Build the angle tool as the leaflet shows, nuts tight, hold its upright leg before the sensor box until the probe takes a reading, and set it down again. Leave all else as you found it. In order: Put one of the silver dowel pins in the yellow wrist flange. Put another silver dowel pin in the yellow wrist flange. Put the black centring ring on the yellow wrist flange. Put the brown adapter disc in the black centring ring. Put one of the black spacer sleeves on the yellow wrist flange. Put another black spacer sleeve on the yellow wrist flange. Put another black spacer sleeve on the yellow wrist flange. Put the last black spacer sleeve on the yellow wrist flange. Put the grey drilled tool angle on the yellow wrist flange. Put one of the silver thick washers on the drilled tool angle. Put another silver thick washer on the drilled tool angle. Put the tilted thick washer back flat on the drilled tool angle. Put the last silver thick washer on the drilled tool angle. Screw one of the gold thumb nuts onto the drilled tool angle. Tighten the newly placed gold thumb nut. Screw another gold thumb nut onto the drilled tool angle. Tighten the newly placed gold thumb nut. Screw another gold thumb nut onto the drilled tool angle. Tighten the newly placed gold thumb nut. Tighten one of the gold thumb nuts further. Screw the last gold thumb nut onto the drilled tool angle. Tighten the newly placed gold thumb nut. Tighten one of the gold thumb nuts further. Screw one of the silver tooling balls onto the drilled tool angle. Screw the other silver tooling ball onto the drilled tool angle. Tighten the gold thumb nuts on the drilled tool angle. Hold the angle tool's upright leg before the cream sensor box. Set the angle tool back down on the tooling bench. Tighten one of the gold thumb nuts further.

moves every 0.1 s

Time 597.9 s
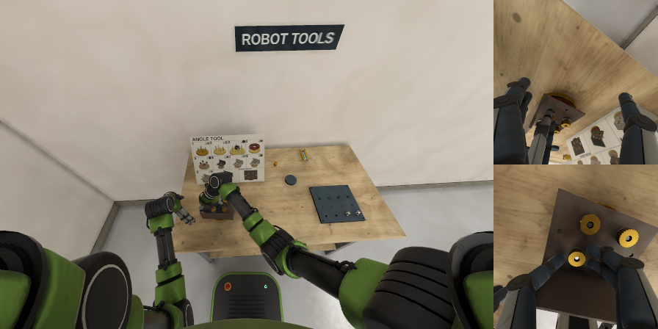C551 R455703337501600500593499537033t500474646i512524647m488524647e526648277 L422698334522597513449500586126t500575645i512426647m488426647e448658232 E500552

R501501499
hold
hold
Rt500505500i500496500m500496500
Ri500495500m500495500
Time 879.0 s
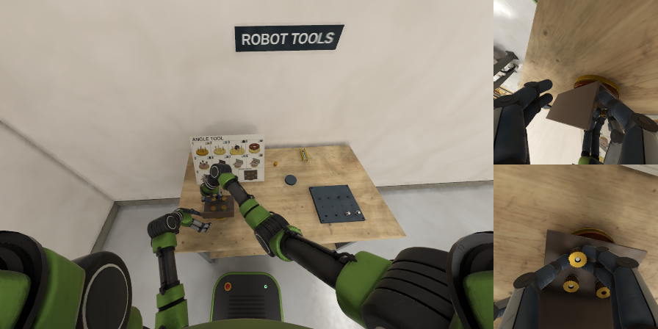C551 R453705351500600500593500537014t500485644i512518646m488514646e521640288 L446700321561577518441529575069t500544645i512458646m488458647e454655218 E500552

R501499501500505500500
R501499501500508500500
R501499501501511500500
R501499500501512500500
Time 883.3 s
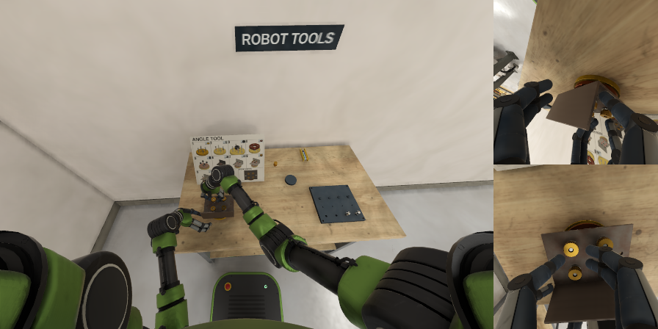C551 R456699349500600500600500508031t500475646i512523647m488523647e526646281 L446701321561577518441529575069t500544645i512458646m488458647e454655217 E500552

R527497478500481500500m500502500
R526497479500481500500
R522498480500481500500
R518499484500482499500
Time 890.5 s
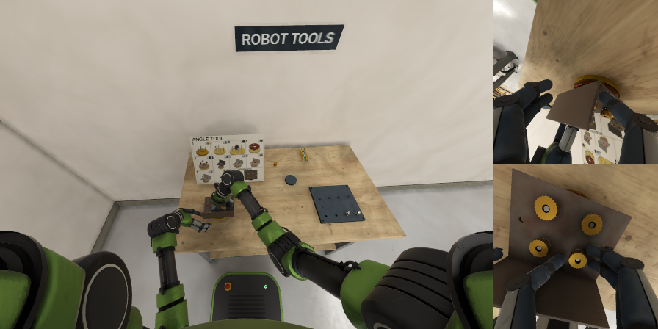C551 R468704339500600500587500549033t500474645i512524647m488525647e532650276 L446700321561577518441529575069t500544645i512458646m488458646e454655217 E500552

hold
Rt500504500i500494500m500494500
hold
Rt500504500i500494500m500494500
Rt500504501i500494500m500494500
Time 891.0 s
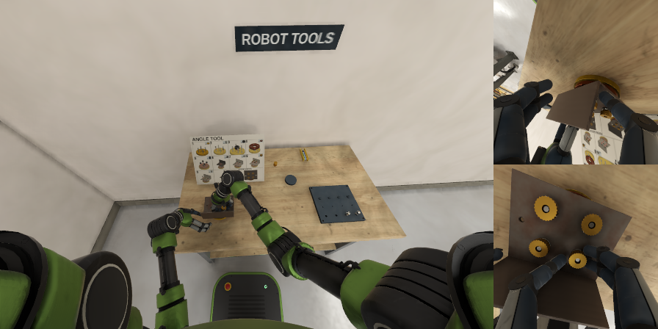C551 R468704339500600500587500548024t500478645i512519647m488520647e532650276 L446701321561577518441529575069t500544645i512458646m488458647e454655217 E500552

Rt500504501i500497500m500494500
Rt500505500i500500499m500499499
Rt500506499i500500499m500500499
Ri500495498m500495498
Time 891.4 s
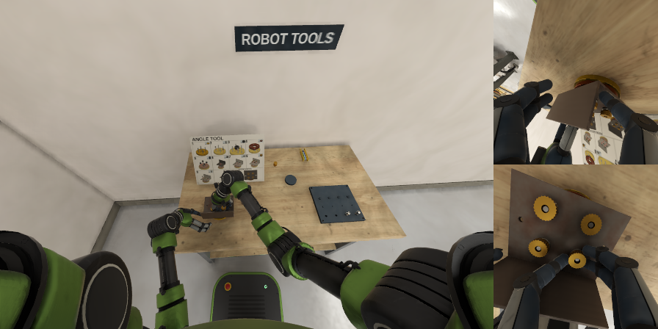C551 R468704339500600500588500548019t500482646i512519647m488518647e532650276 L446700321561578518441529575069t500544645i512458646m488458647e454655217 E500552

Rt500510496i500489497m500488497
Rt500516492i500483494m500482494
R501499499501504500500t500518491i500482494m500482493
R500499499501510500500
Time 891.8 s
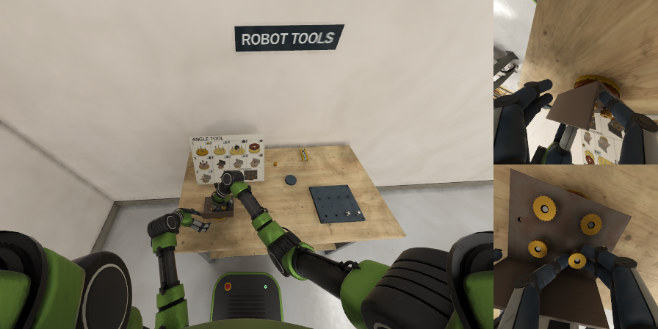C551 R468704339500600500588500547015t500484645i512516646m488516647e532650276 L446700321561578518441529575069t500544645i512458646m488458647e454655217 E500552

R500499499500520500500t500513495i500488496m500488496
R499499499500530500500i500489496
R499499500500538500500t500512495
R499499500500543500500t500514494i500487495m500486495
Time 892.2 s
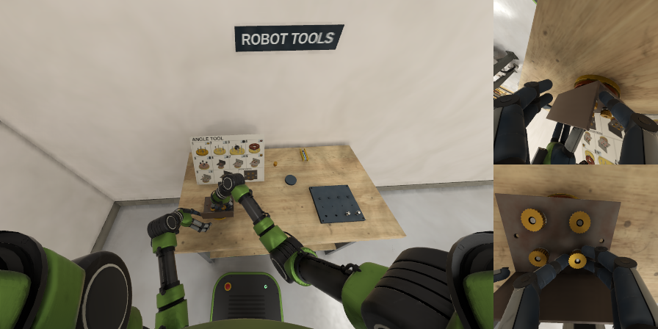C551 R468704339501600500599499517016t500484645i512517647m488516647e534652273 L446700321561578518441529575069t500544645i512458646m488458647e454655217 E500552

R499499500500541501500t500516493i500485494m500485494
R500499499501535501500t500518492i500484494m500483493
R500499499501525501500
hold
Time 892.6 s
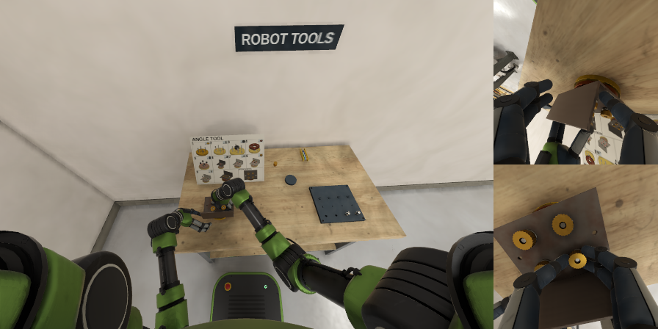C551 R468704340500600500598500481015t500484645i512517647m488516647e536654267 L446700321561578518441529575069t500544645i512458646m488458647e454655217 E500552

hold
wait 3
Rt500509496i500492497m500492497
R500498500t500499500i500499500m500499500
R501498500t500498500i500501500m500501500
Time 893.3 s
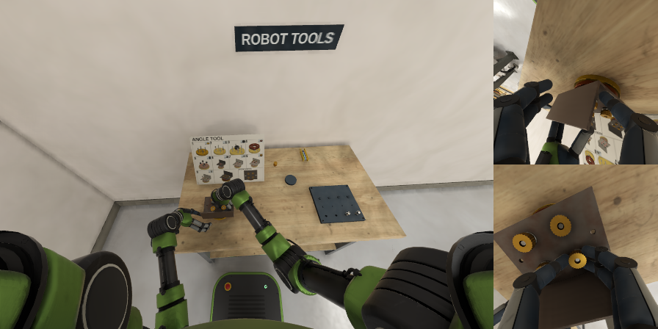C551 R468704340500600500597500477017t500483645i512518647m488517647e537654267 L446700321561578518441529575069t500544645i512458646m488458647e454655217 E500552

Rt500498500i500502500m500502500
Rt500497500i500503500m500503500
Rt500494500i500506499m500507499
Rm500507499
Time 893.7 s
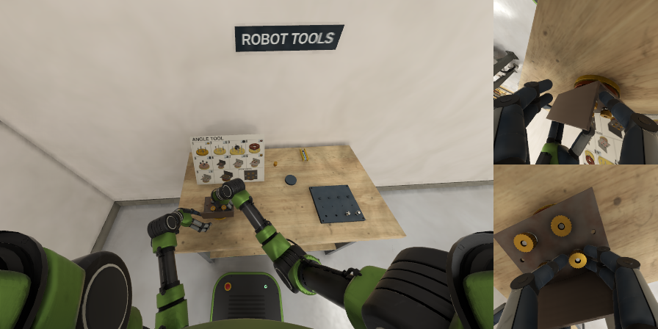C551 R468704340500600500597500478025t500479645i512521647m488521647e537654267 L446701321561577518441529575069t500544645i512458646m488458647e454655217 E500552

Rm500504500
Rt500498500i500501500
hold
R501499498500495500500
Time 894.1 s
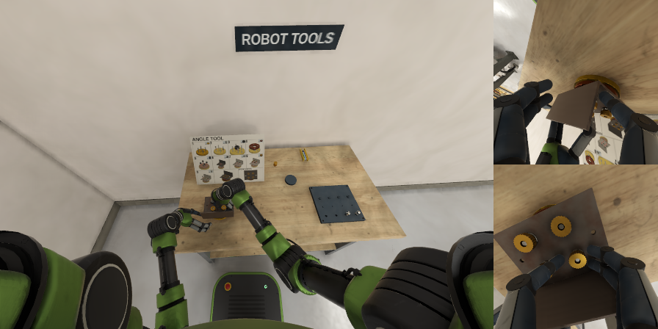C551 R468704340500600500597500478033t500475645i512525646m488525647e537654267 L446700321561577518441529575069t500544645i512458646m488458647e454655217 E500552

R501499498500485500500
R501499498500470500500
R500500497500454500500
R500500497500448500500
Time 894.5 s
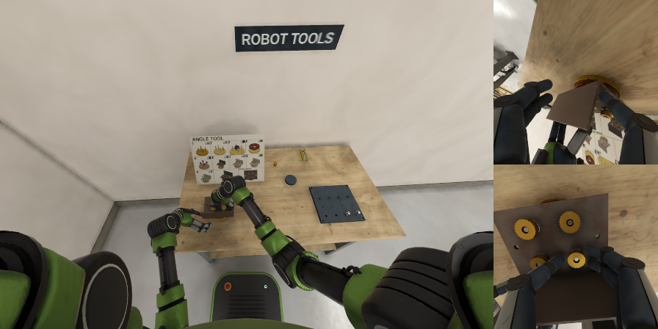C551 R468704339501600500599499511033t500475645i512524646m488525647e536653270 L446700321561577518441529575069t500544645i512458646m488458647e454655218 E500552

R500499498500451500500
R501498499500464501500
R501498499499479501500
hold
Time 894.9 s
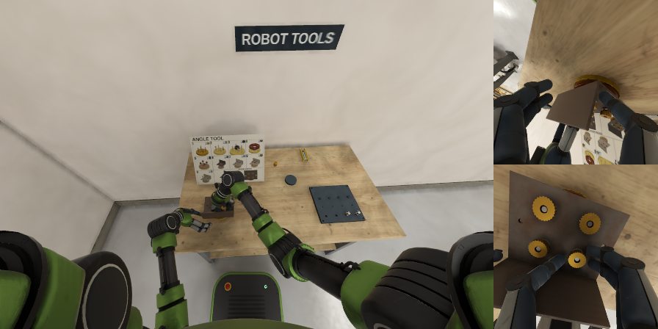C551 R468704339500600500588500547033t500475645i512524646m488525647e533650275 L446701321561577518441529575069t500544645i512458646m488458647e454655217 E500552

hold
hold
hold
Rt500504500i500496500m500494499
hold
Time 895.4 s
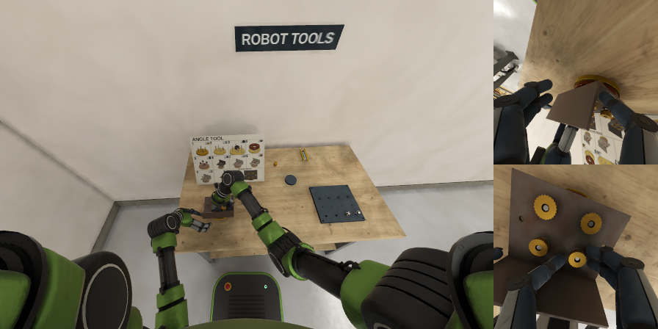C551 R468704339500600500588500548031t500476645i512524646m488524647e532650276 L446700321561577518441529575069t500544645i512458646m488458647e454655217 E500552

Rt500504501i500496501m500495500
Rt500504500i500496500m500496500
Rt500504500i500495500m500496500
Rt500505500i500494500m500495500
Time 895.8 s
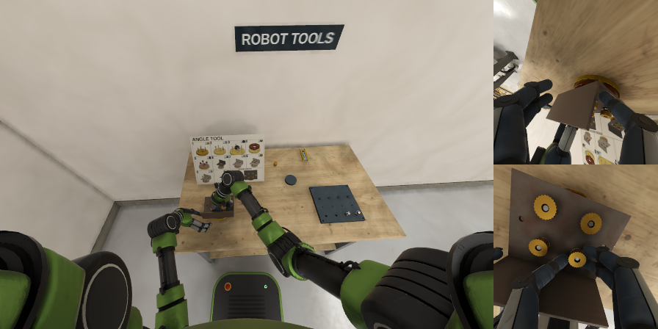C551 R468704339500600500588500548019t500482646i512518647m488517647e532650276 L446700321561577518441529575069t500544645i512458646m488458647e454655217 E500552

Rt500505500i500499500m500495500
Rt500503499i500497499m500498499
Rt500510495i500491496m500493497
Rt500516493i500486495m500488495
R500500499500503500500t500512495i500489496m500490496
R500499500501510500500t500512495i500488496
